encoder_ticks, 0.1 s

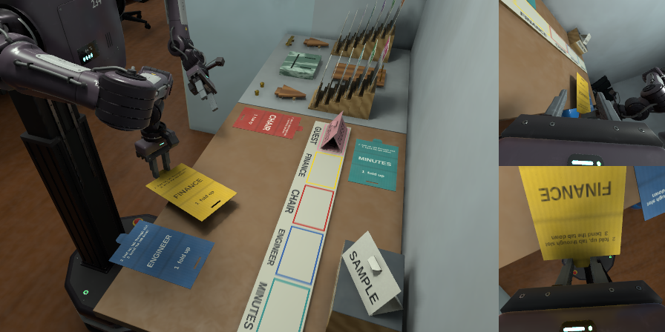R joints 83 3 -117 115 -72 -18 41, 254 -7 44, 3 -7 -100, -33 -94 6, 31. L joints 20 97 -98 122 41 35 -72, 307 240 150, 60 -77 -20, -30 -45 84, 56. Torso joints 779. Base. Camera 765 -692 783, -24 71 -66, 94 33 0
2989,2085,717,3355,1225,1840,2511,31,2279,3147,931,3432,2511,2446,1223,56,779,0,0,2048

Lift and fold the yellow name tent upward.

3026,2055,729,3310,1238,1928,2587,0,2279,3147,931,3432,2511,2446,1223,56,779,0,0,2048
